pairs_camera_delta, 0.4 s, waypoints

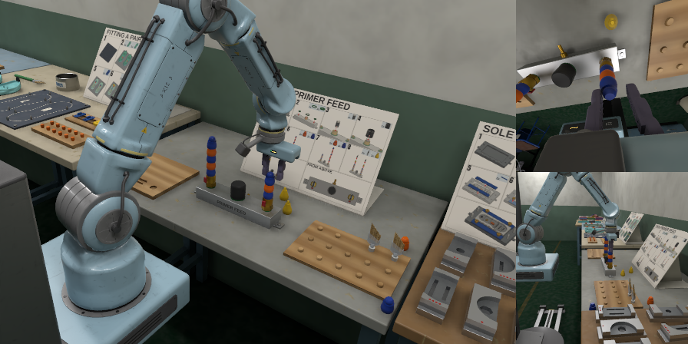R 24 -3 1095, -7 88 48, 83 31 -46, 32. Base. Camera 662, 7 -88 -47

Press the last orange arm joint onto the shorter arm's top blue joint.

position x=+0 y=-8 z=-4 | base forward=+0 left=+0 turn_left=+0.0
